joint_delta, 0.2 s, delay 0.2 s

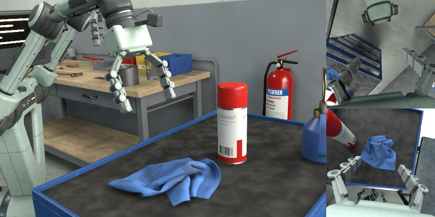R joints 144 -4 117 67 36 74 -5, 567 -540 159, 26 -29 -92, -75 -66 -1, 107. L joints 142 8 -89 66 -42 115 -110, 405 -36 245, 0 0 -100, 0 100 0, 116. Torso joints 255. Camera 576 -1196 331, 3 96 -27, 100 -4 -6

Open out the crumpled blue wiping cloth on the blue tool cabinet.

R410519492414521589677434 L500499500499500500500500
